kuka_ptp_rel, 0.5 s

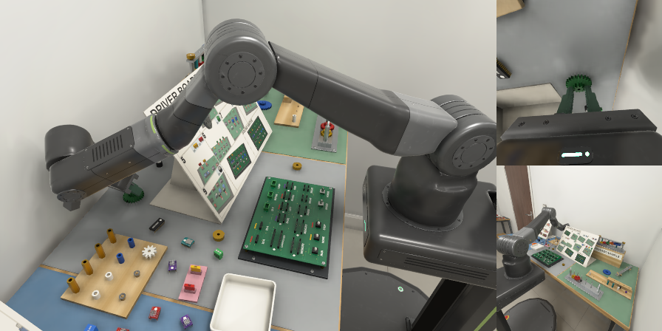R joints -21 76 40 -26 82 -51, 734 96 825, -8 -50 -86, 99 -16 0, 22. Torso joints 460. Camera 305 602 1372, 20 -76 -62, -97 -26 1

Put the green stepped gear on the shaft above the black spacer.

PTP_REL {A1 -2.39, A2 -4.23, A3 -2.51, A4 0.99, A5 7.03, A6 -0.90}
GRIP(0.0)
